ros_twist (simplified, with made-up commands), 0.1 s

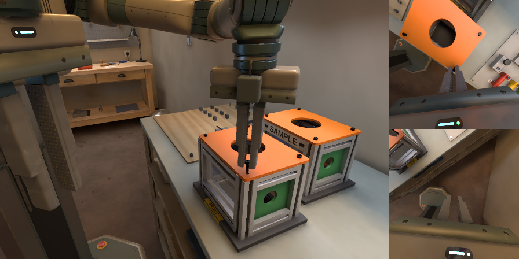R 466 -281 273, 0 0 -100, 0 -100 0, 20. L 646 -53 201, 1 0 -100, 100 -8 0, 9. Base. Camera 671 -416 422, -30 86 -41, 95 32 -3

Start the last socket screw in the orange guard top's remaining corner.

right_twist: {linear: {x: 0.000, y: 0.000, z: 0.000}, angular: {x: 0.00, y: 0.00, z: 0.00}}
right_gripper: {position: 0.020}
left_twist: {linear: {x: -0.001, y: -0.006, z: -0.015}, angular: {x: 0.00, y: 0.00, z: 0.00}}
left_gripper: {position: 0.000}
cmd_vel: {linear: {x: 0.000, y: 0.000}, angular: {z: 0.00}}
